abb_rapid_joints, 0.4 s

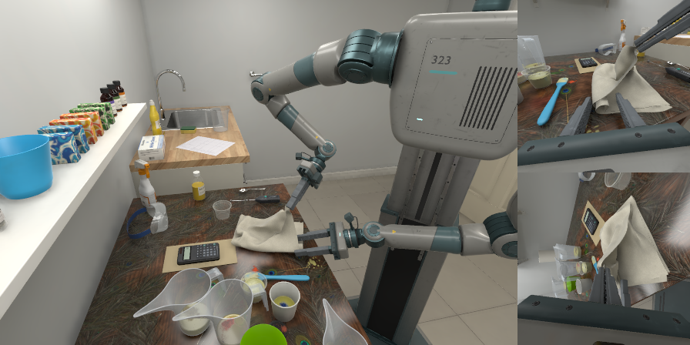R joints -50 67 -58 128 -76 -78 -144, 114 -401 937, 78 -14 -62, -60 14 -79, 2. L joints -8 0 -77 79 -66 -13 69, 172 -331 825, 37 -86 -34, -90 -43 12, 58. Torso joints 932. Camera 862 -38 1508, -73 -50 -46, -56 83 0
T_ROB_R: MoveAbsJ [-49.8,67.3,-58.3,127.9,-76.3,-77.6,-144.0], vmax, fine, tool0;
T_ROB_R: g_MoveTo 2.1;
T_ROB_L: MoveAbsJ [-7.6,0.3,-77.5,78.8,-65.6,-13.5,68.7], vmax, fine, tool0;
T_ROB_L: g_MoveTo 58.1;
Set_torso [932.2];

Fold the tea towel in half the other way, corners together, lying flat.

T_ROB_R: MoveAbsJ [-49.7,67.2,-58.3,127.7,-76.2,-77.5,-143.9], vmax, fine, tool0;
T_ROB_R: g_MoveTo 0.4;
T_ROB_L: MoveAbsJ [-7.4,-0.2,-77.8,78.4,-65.0,-13.8,68.3], vmax, fine, tool0;
T_ROB_L: g_MoveTo 55.1;
